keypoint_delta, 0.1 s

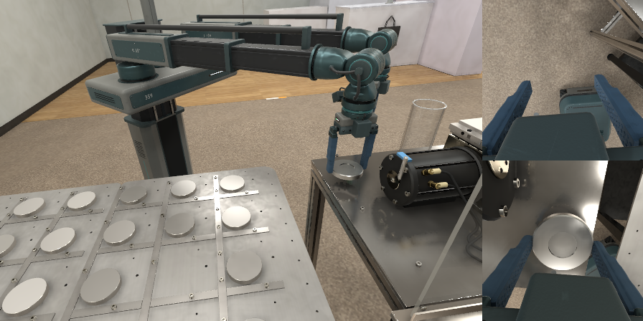R 240 380 559, 0 100 0, -99 0 -11, 75. L 388 380 815, 0 100 0, -62 0 -78, 80. Camera 504, -3 53 85, 100 6 0

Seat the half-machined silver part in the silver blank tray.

R492499492485501497514501503 L500500500500499500500499500
